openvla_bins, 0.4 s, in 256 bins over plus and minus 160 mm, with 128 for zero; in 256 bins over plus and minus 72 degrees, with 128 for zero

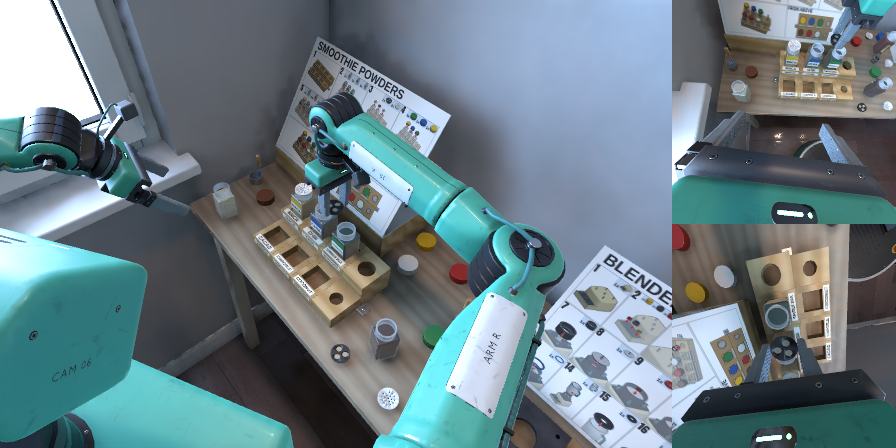R -3 -41 883, -2 67 74, -78 46 -43, 39. L -305 -64 791, 51 28 81, 53 64 -55, 110. Base. Camera 1624, 2 -66 -75

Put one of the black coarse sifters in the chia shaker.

113 117 152 128 128 128 85 128 128 128 128 128 128 255 128 128 128
